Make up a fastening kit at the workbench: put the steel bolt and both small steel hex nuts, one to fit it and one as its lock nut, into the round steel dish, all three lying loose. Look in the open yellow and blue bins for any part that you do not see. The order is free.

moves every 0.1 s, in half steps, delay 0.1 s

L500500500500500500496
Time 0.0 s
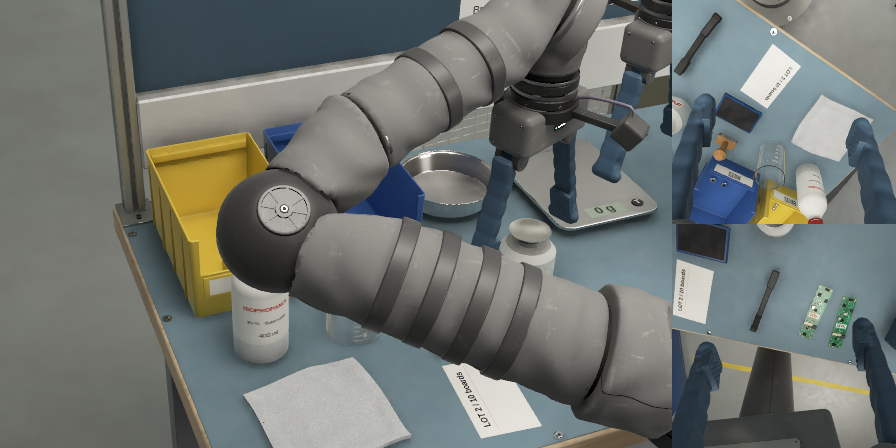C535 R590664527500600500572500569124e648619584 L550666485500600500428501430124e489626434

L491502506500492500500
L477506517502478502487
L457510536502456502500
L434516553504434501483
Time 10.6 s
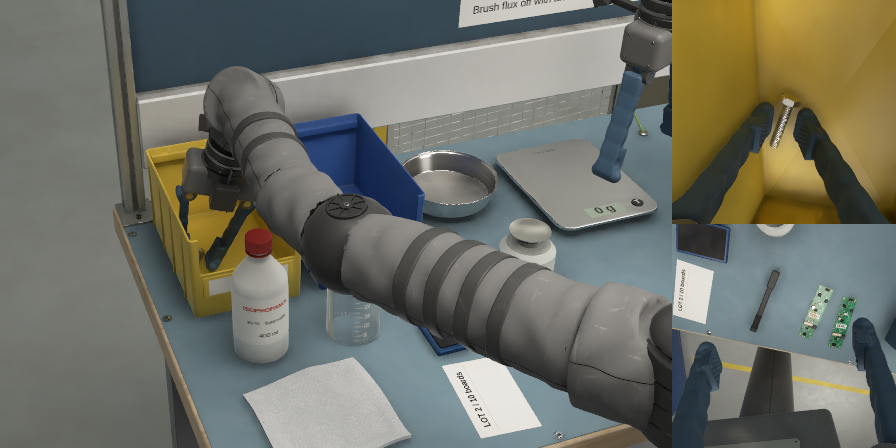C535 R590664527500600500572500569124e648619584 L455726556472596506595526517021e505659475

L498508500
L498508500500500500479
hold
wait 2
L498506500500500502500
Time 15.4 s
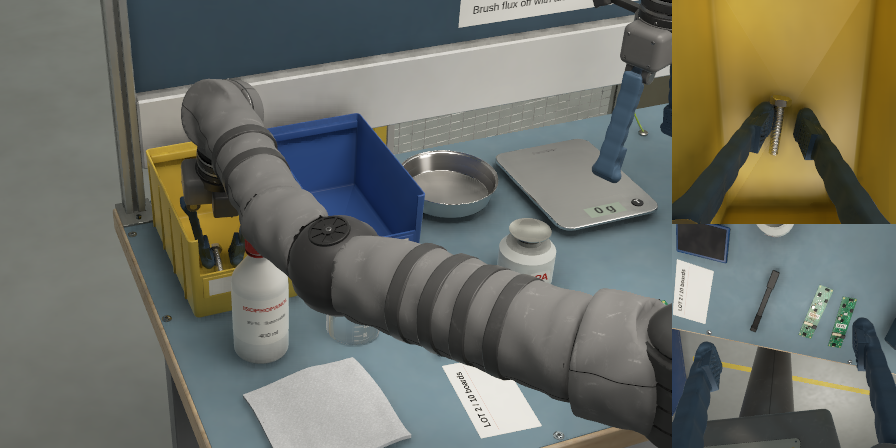C535 R590664527500600500572500569124e648619584 L463727559494598520598502520021e502663471

L502506489
hold
hold
hold
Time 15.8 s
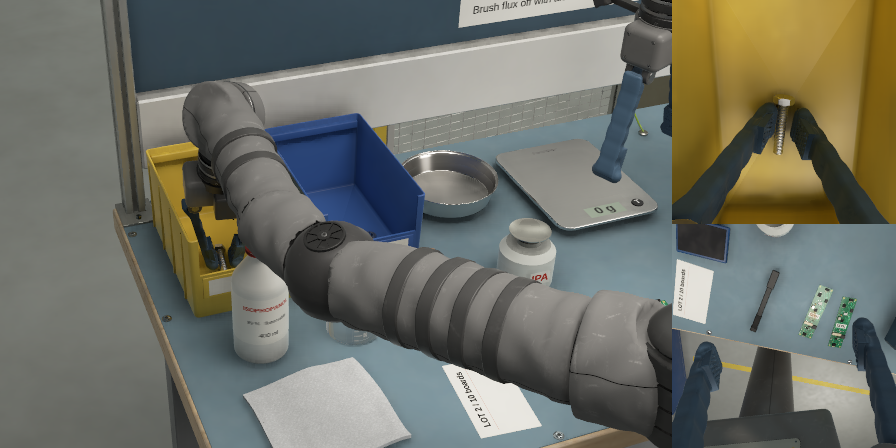C535 R590664527500600500572500569124e648619584 L464727558494598520598502520008e501663469

hold
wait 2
L500488498
L501468496
L502436491
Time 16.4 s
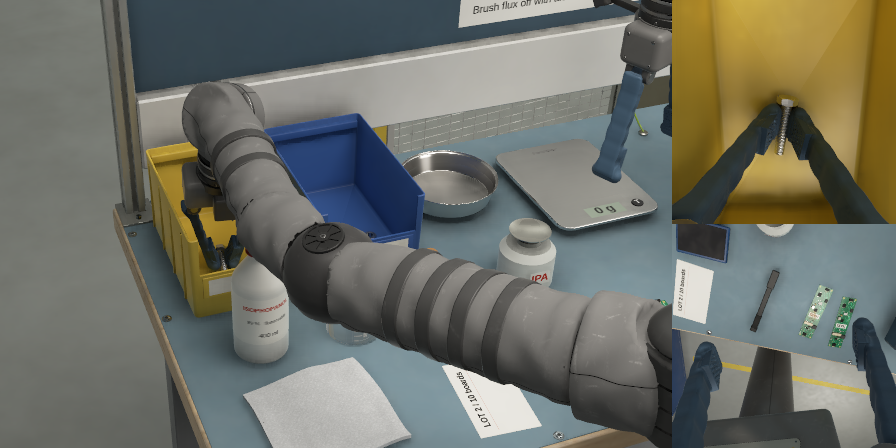C535 R590664527500600500572500569124e648619584 L464727558494598520598502520007e501663468

L504406489
L503380485500502500500
L505364485
L514364489500504500500
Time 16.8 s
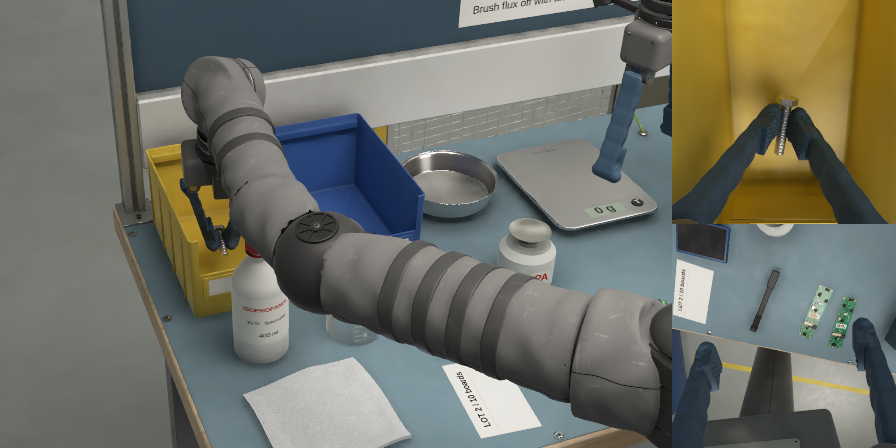C535 R590664527500600500572500569124e648619584 L464716557493598520598502520007e498657466

L528374496500504500500
L549400510502506500500
L573424525502506502500
L597454542e515484523
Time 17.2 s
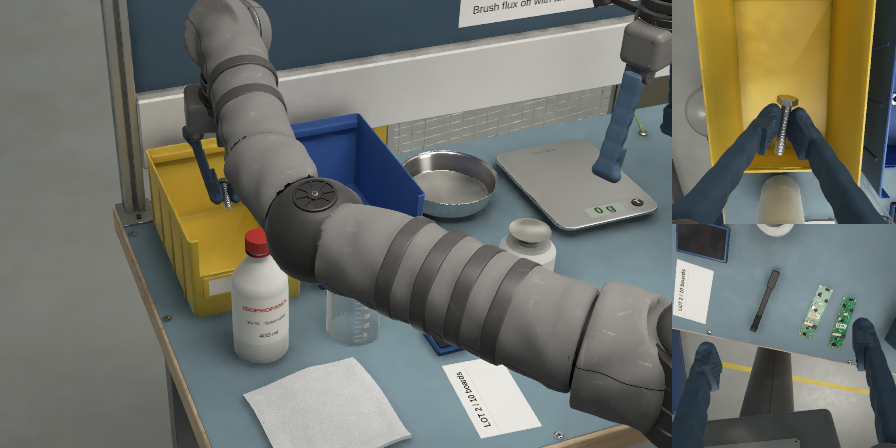C535 R590664527500600500572500569124e648619584 L467696556494598521598502518007e497647464

L615476557500506502500e524498538
L628490564
L634498569500506502500
L636500569
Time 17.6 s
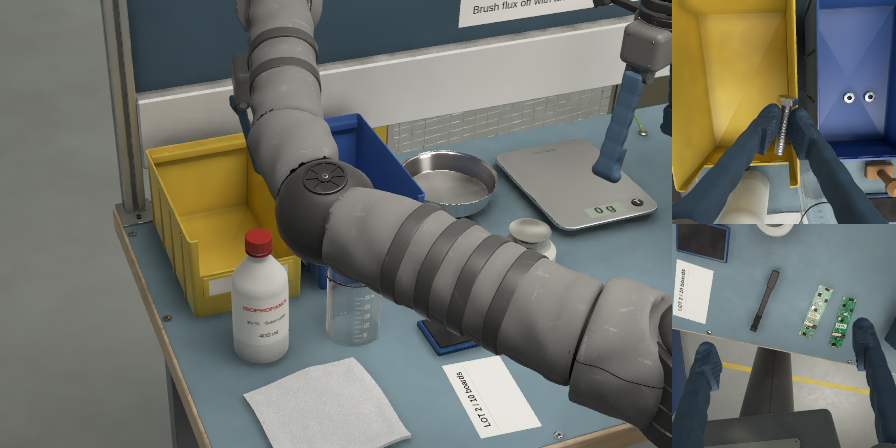C535 R590664527500600500572500569124e648619583 L483690563493597522599503515007e500645468

L638502571502506502500
L638502571
L638502571502506502500
L638502571502506502500
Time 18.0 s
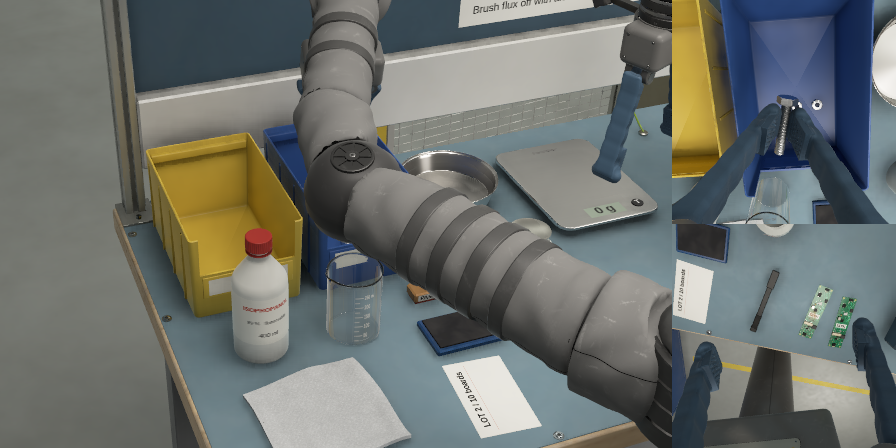C535 R590664527500600500572500569124e648619583 L503691574493597522599504513007e507645478

L636502571
L634504571504504501500e581504571
L629510568504504501500e586508567
L614526563502506502500e582518560
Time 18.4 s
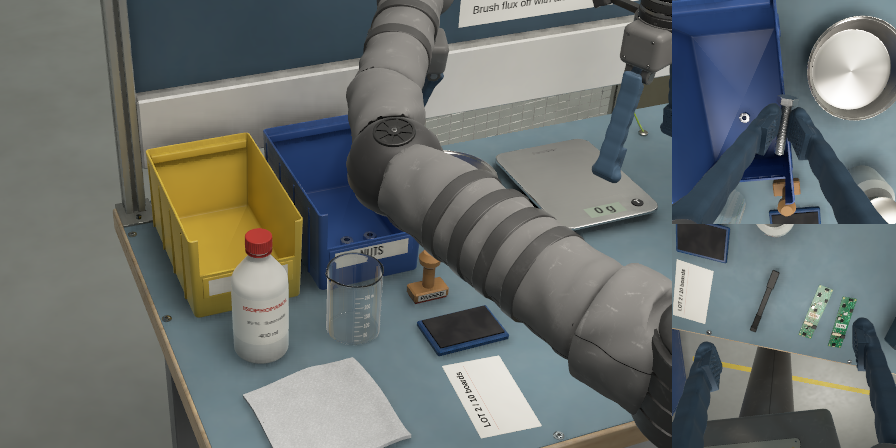C535 R590664527500600500572500569124e648619583 L524691584493597523599505511007e518644488

L594546557503506503500
L565576547
L541602538502504502500
L519616531502504502500
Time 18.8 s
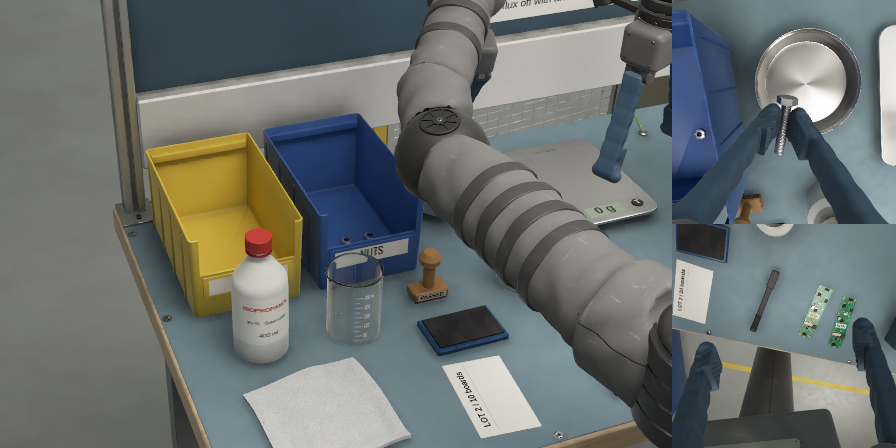C535 R590664527500600500572500569124e648619583 L539697594492597524600506508007e530647497

L507622525
L500610520
L497594515
L496568511
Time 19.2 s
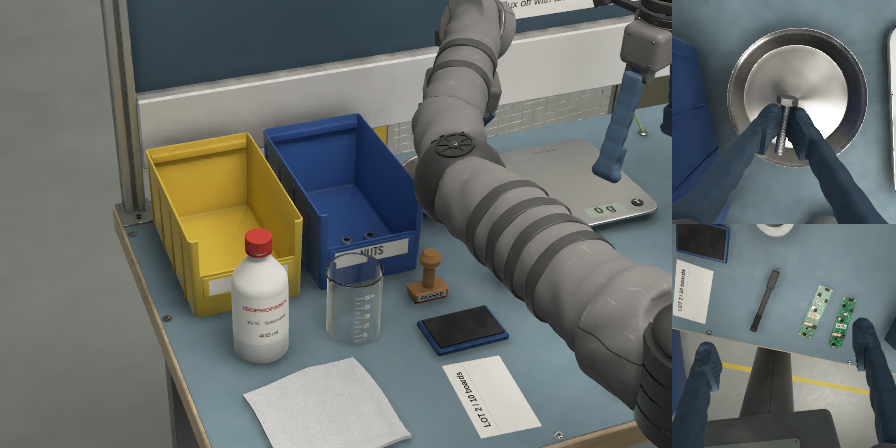C535 R590664527500600500572500569124e648619583 L541714598492597525600506506007e535657499

L497546507
hold
L500512502
hold
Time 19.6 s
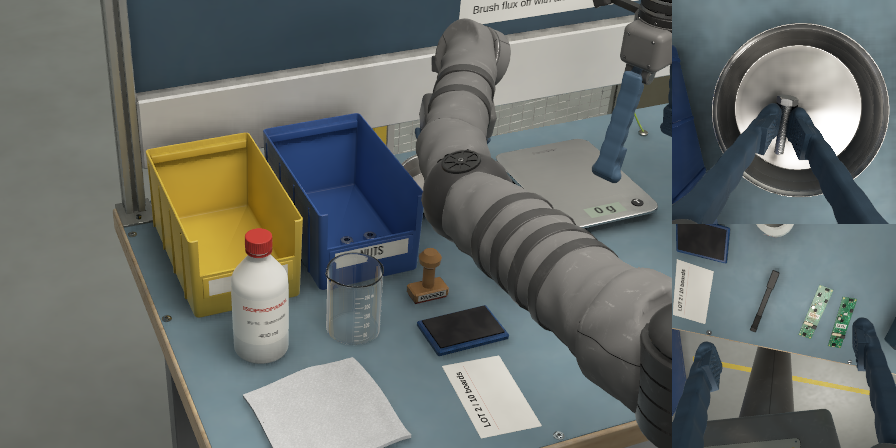C535 R590664527500600500572500569124e648619583 L541723599492596525600507506007e537662500

hold
L500500500
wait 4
L500498500
hold
hold
L500498500500500500523
hold
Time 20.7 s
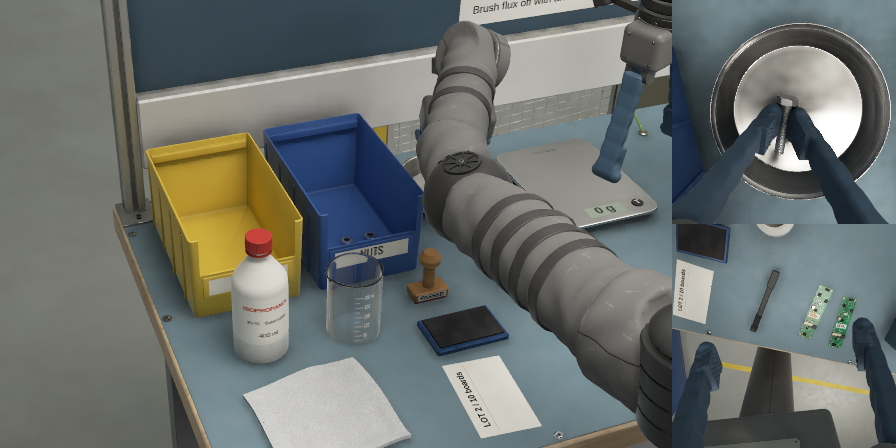C535 R590664527500600500572500569124e648619584 L541723599492596525600507506007e537662500

hold
hold
hold
hold
hold
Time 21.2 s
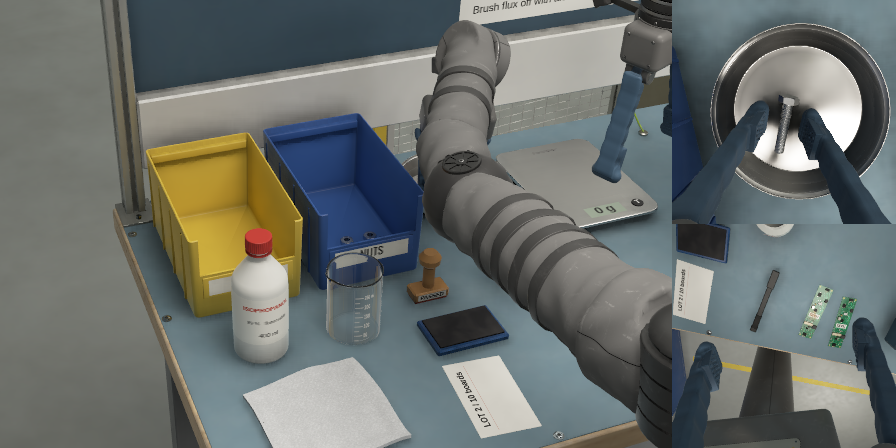C535 R590664527500600500572500569124e648619584 L541723599492596525600507506030e537662500

hold
L500484498
L501464494500502500500
L502434489498508500500
L505408485498516500500
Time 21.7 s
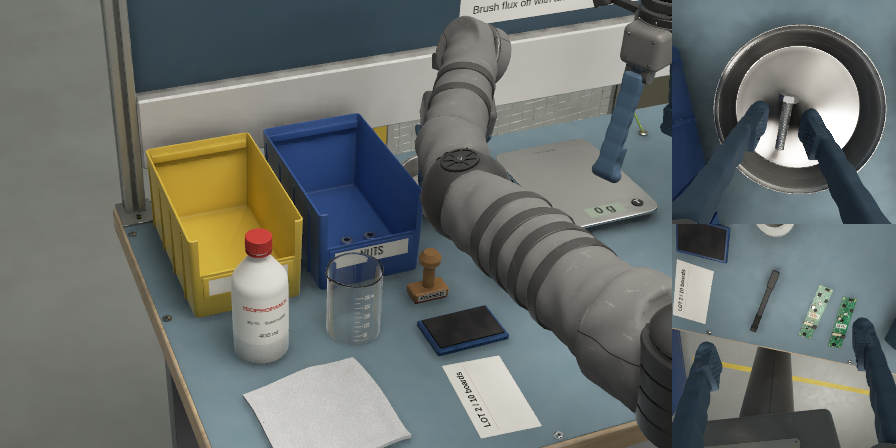C535 R590664527500600500572500569124e648619584 L541721599492596525600507506030e536661500

L504386481496530499500
L503374475493542497500
L487378466491554498500
L470392457491560496504
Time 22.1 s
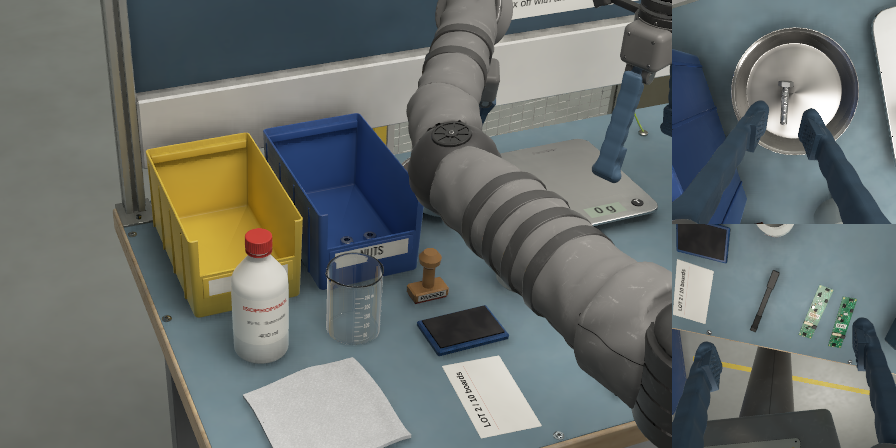C535 R590664527500600500572500569124e648619584 L542704596496597525599507491030e532652498

L443418445491566496500
L421442435492568493500
L398464426494570493500
L389480422496570493500
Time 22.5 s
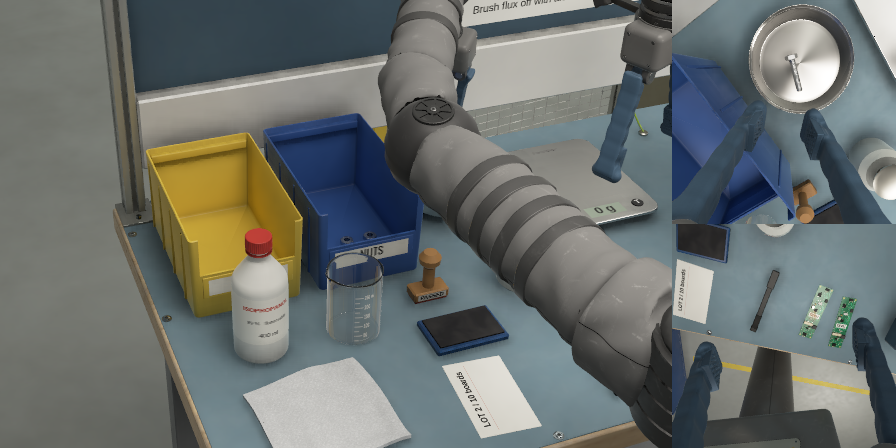C535 R590664527500600500572500569124e648619584 L533691588505598520591504458034e526642494

L390498426498570492500
L404518433500570492500
L429548448502568489500
L455576463504568489500
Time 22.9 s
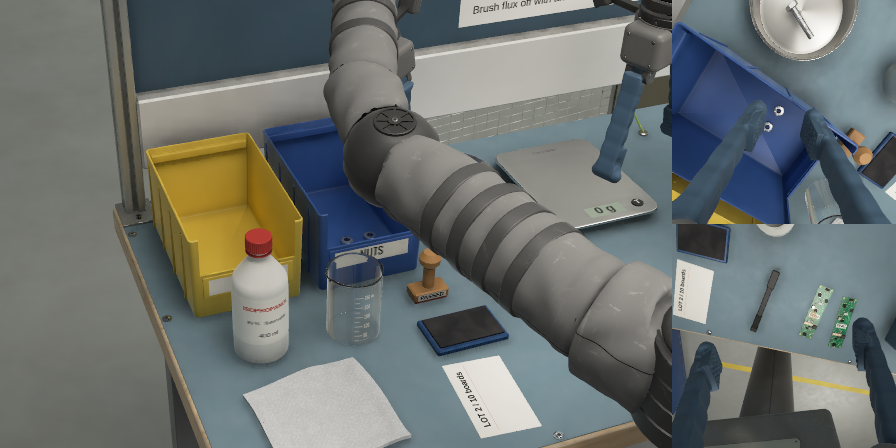C535 R590664527500600500572500569124e648619584 L517691577516598516570501428034e515641485

L481602479504560491500
L503620493505554493500
L513622501505540495500
L517612504503528495500
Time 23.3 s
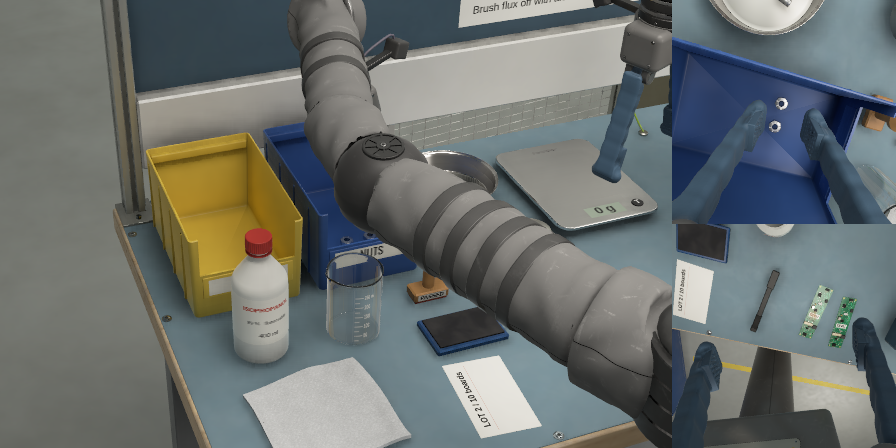C535 R590664527500600500572500569124e648619584 L514706574525596511544499410034e513647484

L515588505503516497500
L513564503
L507540503
hold
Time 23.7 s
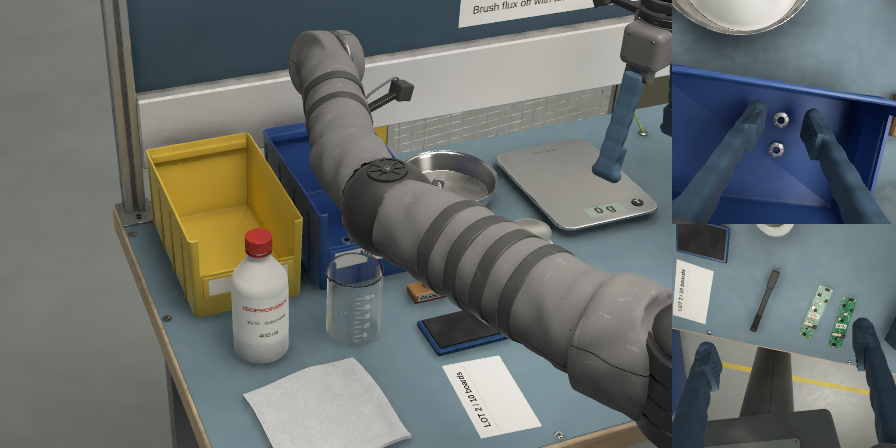C535 R590664527500600500572500569124e648619583 L516719574527596510535500406034e515656486

hold
hold
hold
L500516500
L500532500
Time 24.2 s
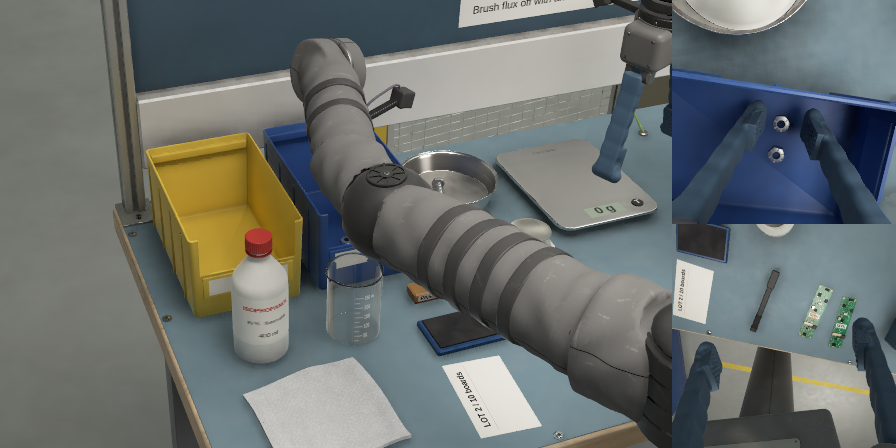C535 R590664527500600500572500569124e648619584 L517721575527596511535500406034e515657486

L500538500
L502534502
hold
L502510502
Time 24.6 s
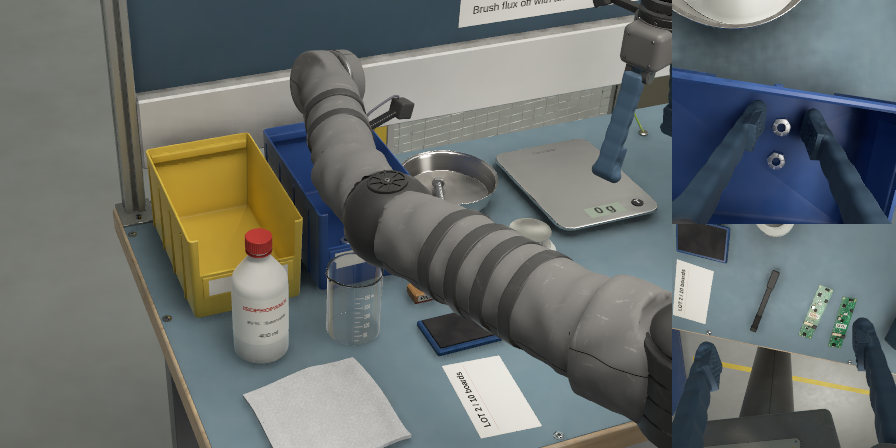C535 R590664527500600500572500569124e648619584 L517726574527596510535500406034e516660486

hold
L502508500500500500490
L502508500500500500490
L502508500500500500490
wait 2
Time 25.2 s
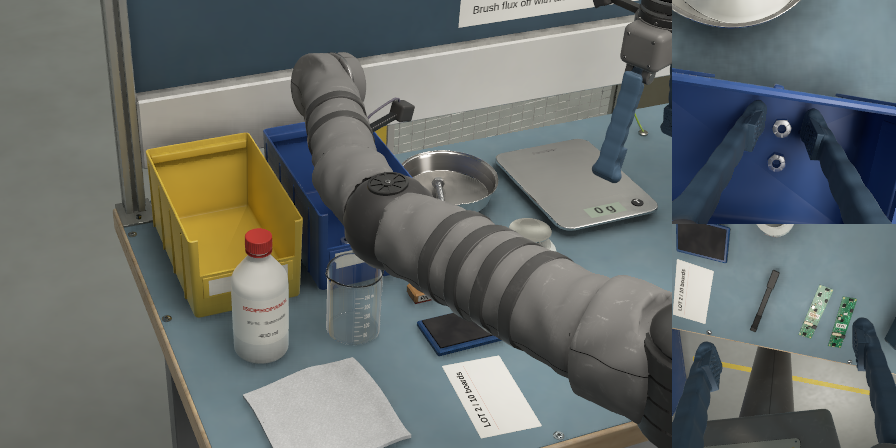C535 R590664527500600500572500569124e648619584 L517726575527596511535500406033e516660486

L500506502500502498475
hold
hold
L500506500500500500500
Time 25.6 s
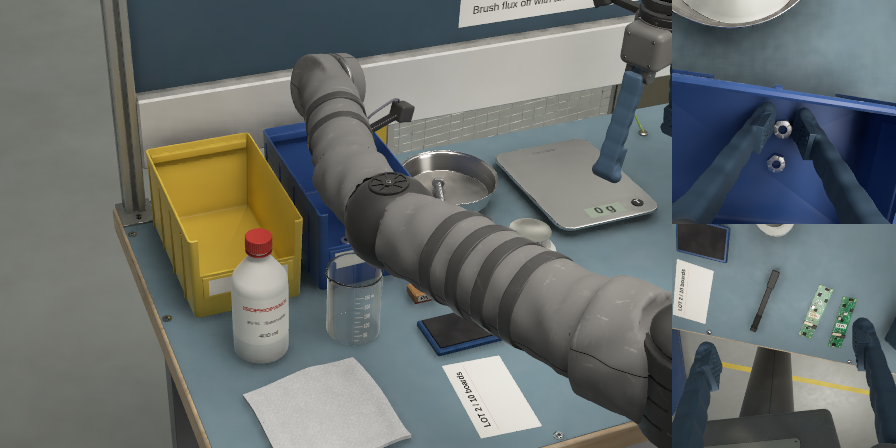C535 R590664527500600500572500569124e648619584 L517727575527596510535500406017e516660486

hold
hold
hold
hold
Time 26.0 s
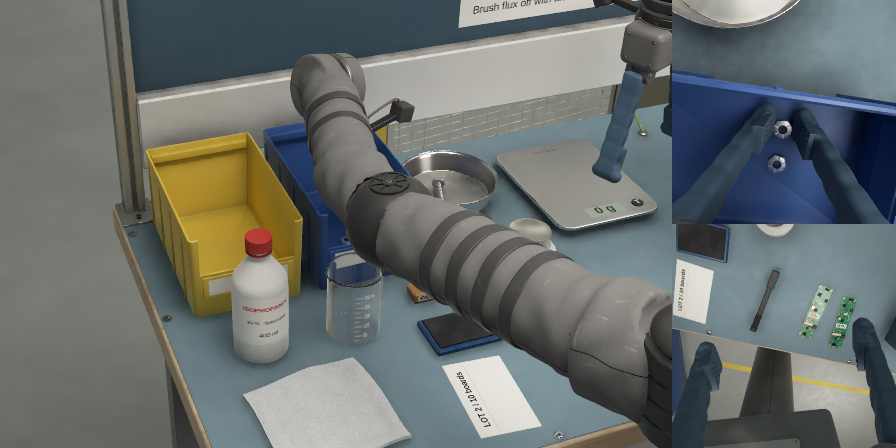C535 R590664527500600500572500569124e648619584 L517727575527596510535500406016e516660486

L498488498
L495468497
L489436496500498500500
L485406495502496500500
L480380494503492497500e478444484
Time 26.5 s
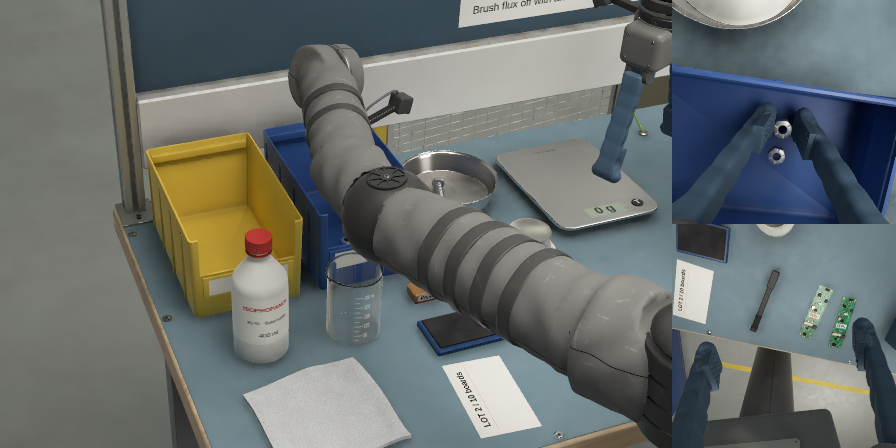C535 R590664527500600500572500569124e648619584 L516721574527596511535500406016e515658486

L478366494505488495500
L487364499505484495500
L502374508507482494500
L526398525507480494500
